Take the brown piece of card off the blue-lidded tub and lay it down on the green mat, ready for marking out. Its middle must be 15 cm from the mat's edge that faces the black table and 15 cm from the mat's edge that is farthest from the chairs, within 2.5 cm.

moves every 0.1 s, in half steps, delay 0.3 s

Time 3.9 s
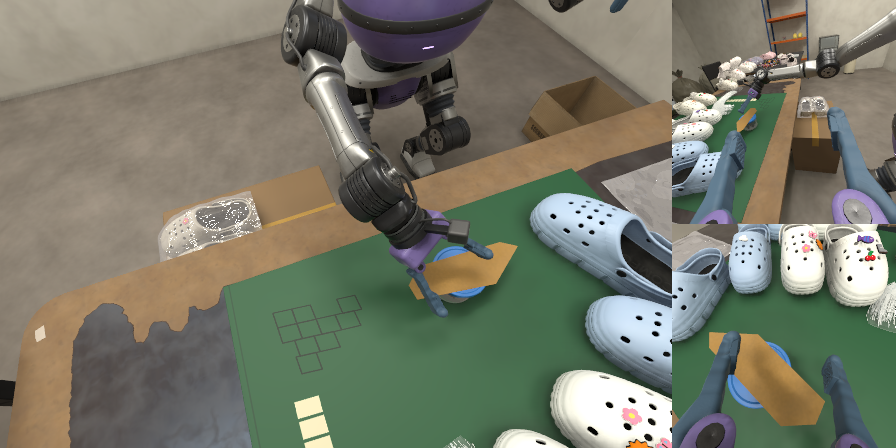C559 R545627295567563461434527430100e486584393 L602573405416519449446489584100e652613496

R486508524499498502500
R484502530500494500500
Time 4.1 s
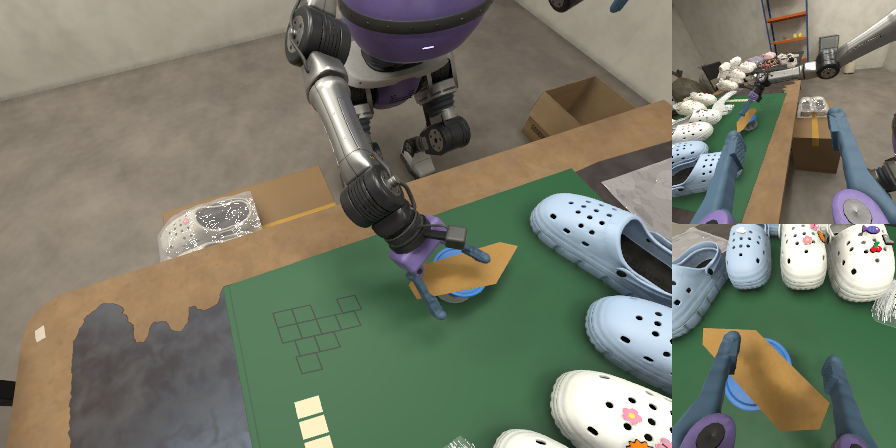C559 R545631295567563461434527430100e487584393 L602573405416519449446489584100e652613496

R483500535500492500500e468526524
R485502539497488501491
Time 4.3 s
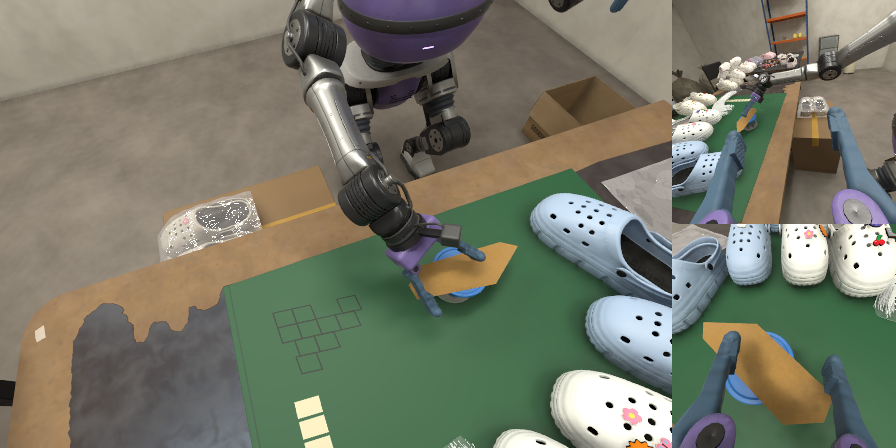C559 R544632297567563461434527430100e485586395 L602573405416519449446489584100e652613496

R487506540489482505500
R487508540483476507485
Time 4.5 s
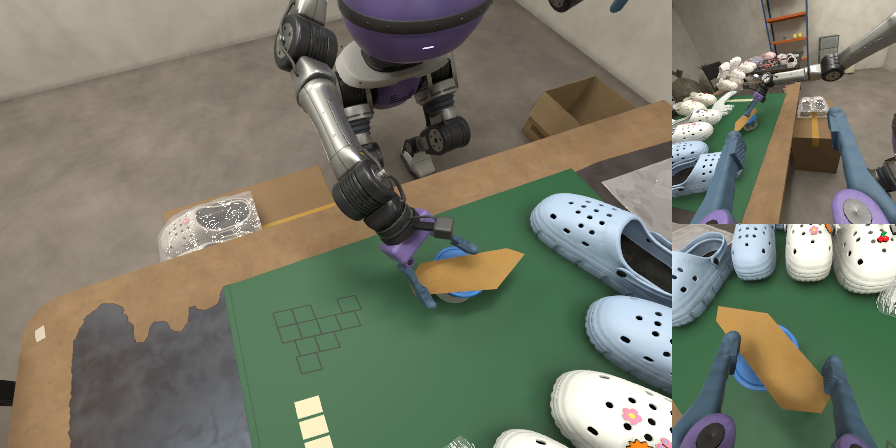C559 R542632301568563462436526428100e481589397 L602573405416519449446489584100e652613496

R488510538480472511500
R489510534479474510500
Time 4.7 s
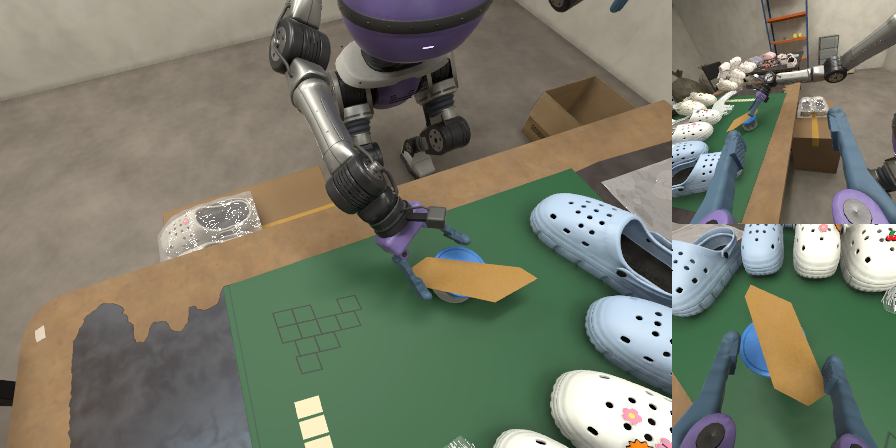C559 R540632305569563464439524424100e478592400 L602573405416519449446489584100e652613496

R491510530482476509500
R493508524485480507500
